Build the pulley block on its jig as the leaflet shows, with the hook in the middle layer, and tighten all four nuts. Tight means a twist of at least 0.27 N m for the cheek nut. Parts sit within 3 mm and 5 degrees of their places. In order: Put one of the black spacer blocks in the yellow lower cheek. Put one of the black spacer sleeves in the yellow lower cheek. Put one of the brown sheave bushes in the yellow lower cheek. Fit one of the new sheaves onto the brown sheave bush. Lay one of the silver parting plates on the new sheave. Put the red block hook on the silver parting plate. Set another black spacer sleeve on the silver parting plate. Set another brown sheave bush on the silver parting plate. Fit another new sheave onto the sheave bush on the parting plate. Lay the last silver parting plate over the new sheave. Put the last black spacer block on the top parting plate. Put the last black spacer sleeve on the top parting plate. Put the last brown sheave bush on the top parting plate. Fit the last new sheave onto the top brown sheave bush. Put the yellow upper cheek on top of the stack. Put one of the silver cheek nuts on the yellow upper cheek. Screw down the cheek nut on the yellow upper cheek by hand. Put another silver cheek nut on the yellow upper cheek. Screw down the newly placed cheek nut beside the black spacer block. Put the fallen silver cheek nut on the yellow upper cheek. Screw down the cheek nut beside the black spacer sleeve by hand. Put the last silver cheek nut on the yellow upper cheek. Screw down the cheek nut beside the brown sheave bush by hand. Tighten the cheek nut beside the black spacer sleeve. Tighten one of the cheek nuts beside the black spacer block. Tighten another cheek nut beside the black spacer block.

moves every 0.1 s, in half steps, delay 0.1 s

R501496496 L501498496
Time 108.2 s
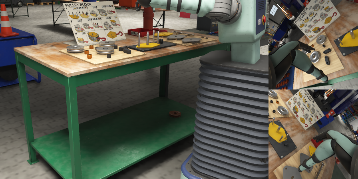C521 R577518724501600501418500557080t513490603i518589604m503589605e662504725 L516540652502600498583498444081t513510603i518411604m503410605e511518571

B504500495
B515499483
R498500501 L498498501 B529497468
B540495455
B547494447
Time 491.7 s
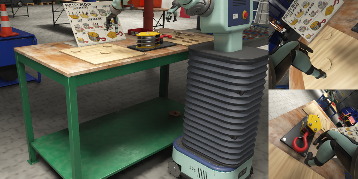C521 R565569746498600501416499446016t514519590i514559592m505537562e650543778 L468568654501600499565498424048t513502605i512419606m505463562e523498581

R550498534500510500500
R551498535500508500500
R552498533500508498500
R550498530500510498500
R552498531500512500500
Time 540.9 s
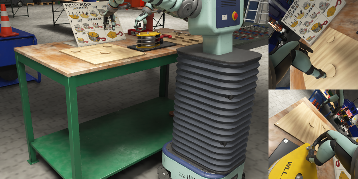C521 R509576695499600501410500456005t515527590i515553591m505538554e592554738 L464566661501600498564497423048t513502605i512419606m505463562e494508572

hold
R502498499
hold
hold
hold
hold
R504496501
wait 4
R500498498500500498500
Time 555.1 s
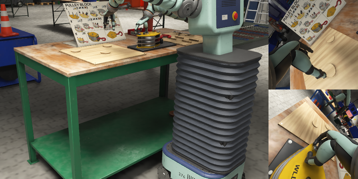C521 R511581693499600501411499455014t515521591i514561592m505536562e593556738 L464566660501600498564498423048t513502605i512419606m505463562e495507572

R468498495i500496499
R489496460e478502472
R520496457
R544498471
R541498501t505503499
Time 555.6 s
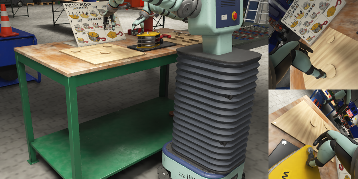C521 R506581692500600501411500455015t510519591i514557591m505536562e590556734 L464567662502600498564497423048t513502605i512419606m505463562e495507572

R522498536i500501500
R488498540
R462500532
R467500500t499500500i499496499
R488498464
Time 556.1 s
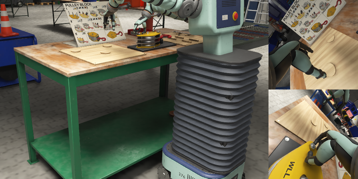C521 R507582696500600501411500455013t515522590i514559592m505536562e592556736 L464566660502600498564498423048t513502605i512419606m505463562e494508572

R518494457i500499500
R542494469t502502500
R536496504t503503499
R518500539t501501500
R486498542
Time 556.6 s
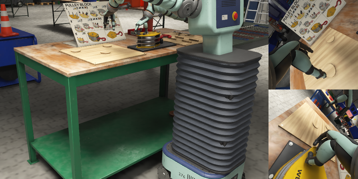C521 R511581691499600502411500455012t514521591i514557591m505536562e593556737 L464566661501600498564498423048t513502605i512419606m505463562e495507572

R464496533
R479498510
R507498481
R513496478
hold
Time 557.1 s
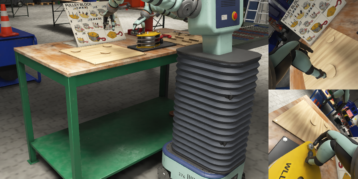C521 R507581695500600501411500455012t514522591i514557591m505536562e591555736 L464567661502600498564497423048t513502605i512419606m505463562e494507572

hold
R502498500
hold
hold
R502488500t500497500i500503500
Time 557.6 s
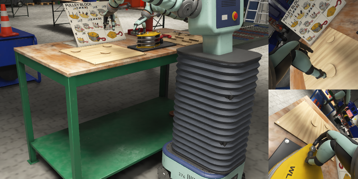C521 R508581694499600501411500455012t514522591i514557591m505536562e591555736 L464566661502600498564497423048t513502605i512419606m505463562e494508572

R504478501
R506464501
R508452508500504500500
R527454533500512500500e518484527
R547462560500518500500
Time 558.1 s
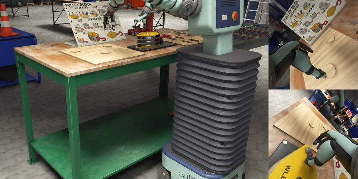C521 R508575695499600501410500456016t514519591i514560591m505536562e591551738 L464566661502600498564497423048t513502605i512419606m505463562e494508572

R558476577500524500500
R562490584500526500500
R564496585498528500500
R565498583499530498500
R565498583500530498500e574502536
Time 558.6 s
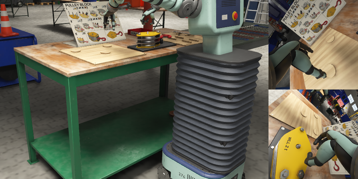C521 R523569715499600501403499478016t514519591i514560591m505536562e608550752 L464566661502600498564497423048t513502605i512419606m505463562e494508572

R561498580500530498500e573502529
R561498580500532498500e572496527
R561496580500534498500e572494525
R563498581500534500500
R563498581500534500500
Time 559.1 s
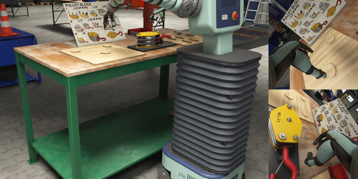C521 R540569737500600501400500508016t514519591i514560591m505536562e629550760 L464566661502600498564497423048t513502605i512419606m505463562e494508572

R563498583500536498500
R563500583500536498500
R562498584500534498500
R560498584500534498500e560490500
R561500582502534500500e557494495
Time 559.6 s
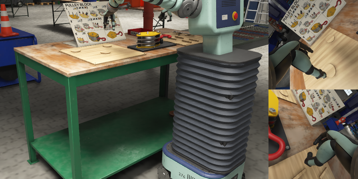C521 R558570760500600501408500540016t514519591i514560591m505536562e649546763 L464566661502600498564497423048t513502605i512419606m505463562e495507572

R563502583502534500500e555492494
R561504582500534498500
R560504584500532498500
R560506584502532500500
R561512582502532500500
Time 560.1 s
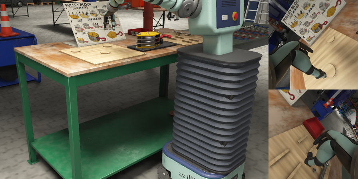C521 R575571783501600501426500567016t514519591i514560591m505536562e664543761 L464566661501600498564497423048t513502605i512419606m505463562e495508572

R560522578500530498500
R557534573500528498500
R549548565502526500500
R541562553502524500500
R528562531502518500500
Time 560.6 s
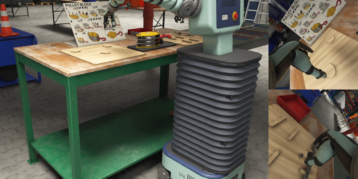C521 R590579804501600500447500585016t514519591i514560591m505536562e672544759 L464566661501600498564497423048t513502605i512419606m505463562e494508572

R515552514502510499500
R507530504502506499500
hold
hold
hold
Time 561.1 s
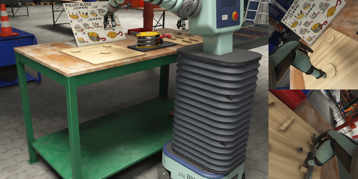C521 R594591809501600501456500590016t514519591i514560591m505536562e673548757 L464566661501600498564497423048t513502605i512419606m505463562e495508572

hold
hold
R499496498
R499496496
hold
hold
